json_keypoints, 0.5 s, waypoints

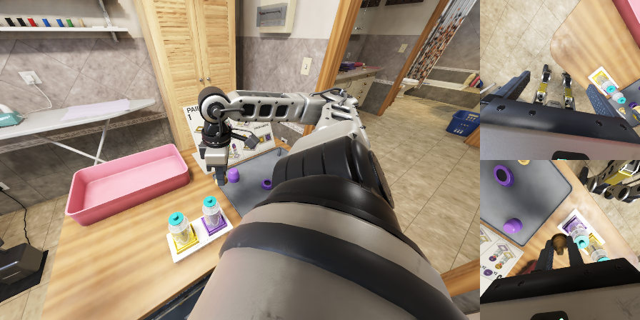R 275 -345 181, 0 -1 -100, -45 89 0, 25. L 401 43 304, 0 0 -100, 0 -100 0, 110. Base. Head -63 39. Camera 79 -77 506, 36 -70 -62, -89 -45 0
{"right": {"points": [275.3, -344.3, 301.1, 285.2, -365.1, 181.2, 264.8, -324.6, 181.0]}, "left": {"points": [400.9, 43.0, 424.4, 401.2, -22.0, 304.4, 401.0, 108.0, 304.4]}, "base": [0.0, 0.0, 0.000], "head": [-1.099, 0.674]}

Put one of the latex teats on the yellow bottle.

{"right": {"points": [302.1, -290.6, 301.5, 318.5, -294.1, 181.4, 285.1, -287.0, 181.5]}, "left": {"points": [401.0, 43.2, 424.4, 401.2, -21.9, 304.5, 401.0, 108.1, 304.4]}}
